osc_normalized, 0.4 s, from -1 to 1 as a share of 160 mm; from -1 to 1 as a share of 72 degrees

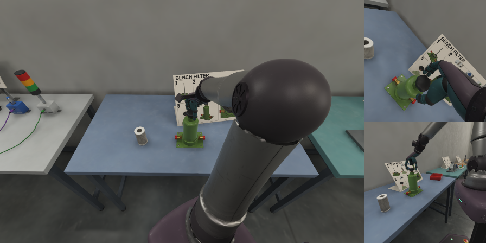R 474 -179 220, -1 1 -100, 98 -18 -1, 60, tips 15 9 124, 23 85 125, 7 85 125, -10 40 66, -21 39 60. Base. Camera 12 116 743, 60 -32 -73, -47 -88 0

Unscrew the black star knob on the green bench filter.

[-0.001, 0.005, 0.000, 0.003, 0.002, -0.300, -0.26, 0.000, 0.000, 0.000, 0.000, 0.000, 0.000, 0.000, 0.000, 0.000, 0.000, 0.000, 0.000, 0.000, 0.000, 0.000, 0.000, 0.000, 0.000]
